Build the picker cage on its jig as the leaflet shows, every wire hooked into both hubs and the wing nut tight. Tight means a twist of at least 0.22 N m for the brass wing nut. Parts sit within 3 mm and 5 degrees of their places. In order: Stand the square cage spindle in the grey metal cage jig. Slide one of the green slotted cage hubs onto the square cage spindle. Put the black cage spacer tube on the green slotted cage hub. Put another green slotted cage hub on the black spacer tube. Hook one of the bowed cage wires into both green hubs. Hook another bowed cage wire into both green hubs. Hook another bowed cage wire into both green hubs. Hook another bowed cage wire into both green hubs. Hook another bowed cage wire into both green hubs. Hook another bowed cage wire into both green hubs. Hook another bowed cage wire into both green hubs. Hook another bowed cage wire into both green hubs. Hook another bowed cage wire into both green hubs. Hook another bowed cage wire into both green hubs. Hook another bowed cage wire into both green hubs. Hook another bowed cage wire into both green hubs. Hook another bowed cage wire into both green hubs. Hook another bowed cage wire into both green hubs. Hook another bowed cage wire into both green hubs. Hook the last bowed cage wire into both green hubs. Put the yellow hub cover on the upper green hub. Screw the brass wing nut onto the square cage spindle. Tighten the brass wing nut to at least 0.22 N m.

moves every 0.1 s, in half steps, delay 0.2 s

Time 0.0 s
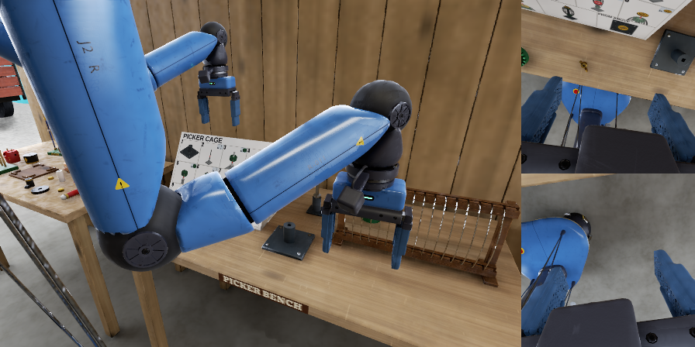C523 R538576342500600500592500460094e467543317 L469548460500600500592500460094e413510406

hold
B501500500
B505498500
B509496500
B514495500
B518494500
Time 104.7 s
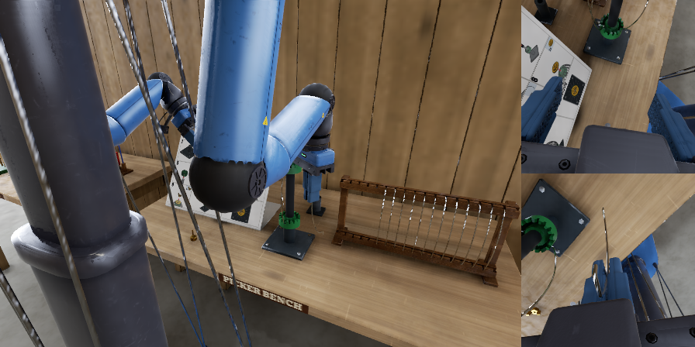C523 R527582402501600500540499408005e489535332 L464563451564574479469500405094e400539391

R419500519501536503500
R423502530501534503500
R431504539499534502500
R437502550499536502500
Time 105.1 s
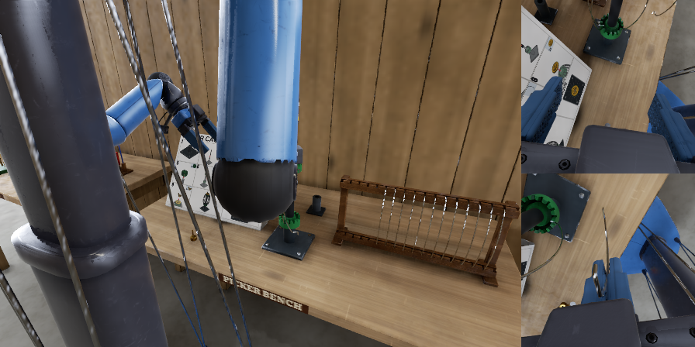C523 R509581404501600500513500401005e500533325 L464563451564574479469500405094e400539391

R441498561501536503500
R451500569501536503500
R463502571500536500500
R475500574500536500500
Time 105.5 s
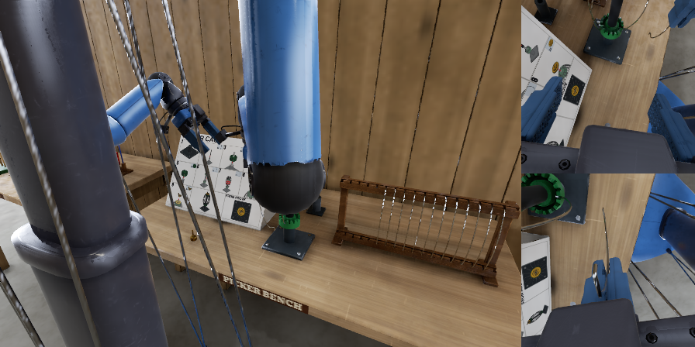C523 R494581414500600500486500401005e508537336 L464563451564574479469500405094e400539391

R486500578502536501500
R499500579502536501500
R509500579500534500500
R523500578500534500500
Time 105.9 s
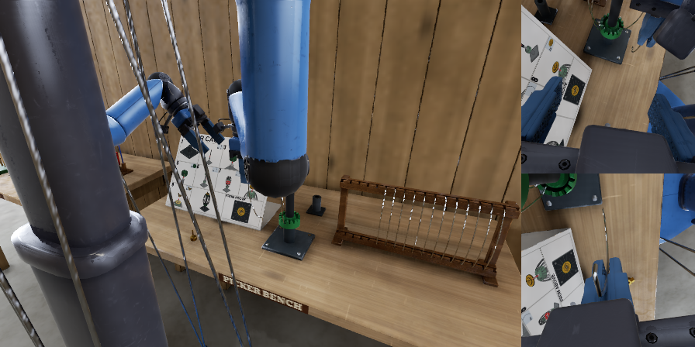C523 R488582430500600500458500409005e505540354 L464563451564574479469500405094e400539391

R534498572500536500500
R543498558502534501500
R548500543503528499500
R544500509501518498500
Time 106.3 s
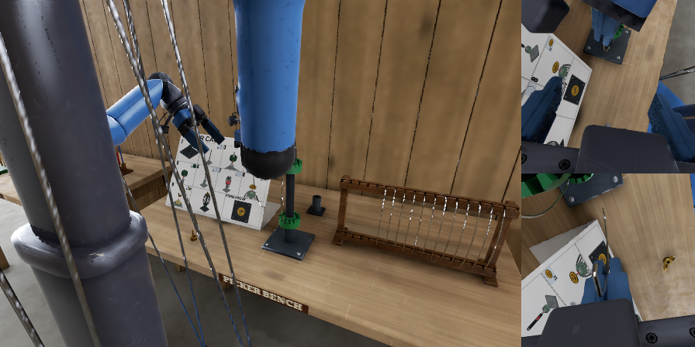C523 R493582448500600499435499424005e502540370 L464563451564574479469500405094e400539391

R536500480501508498500
R530500467
R528500468500500500500
R520500476
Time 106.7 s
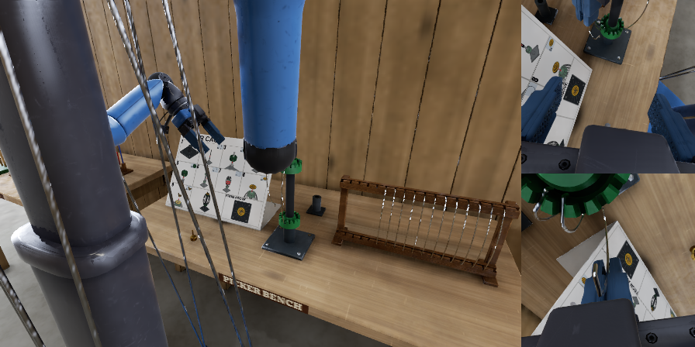C523 R503582451500600500425500434005e503539372 L464564452564574479469500405094e400539391

R515500484
R507500492
hold
hold
